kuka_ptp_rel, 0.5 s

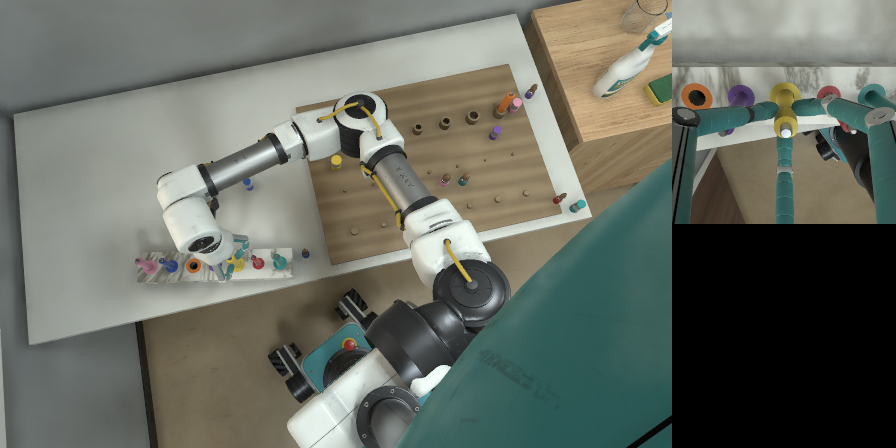R joints 74 18 -83 100 -105 95 57, 407 60 93, -2 -1 -100, -91 -40 3, 14, tips 0 -12 199, 13 7 198, -11 7 198. Torso joints 384. Base. Camera 91 1 1212, 20 -16 -97, -62 -79 0

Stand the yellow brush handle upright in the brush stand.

GRIP(20.5)
SET_thumb({thumb_x 0.0, thumb_y -16.4, thumb_z 4.5})
SET_index({index_x 27.1, index_y 12.6, index_z 11.3})
SET_middle({middle_x -27.0, middle_y 12.8, middle_z 11.5})
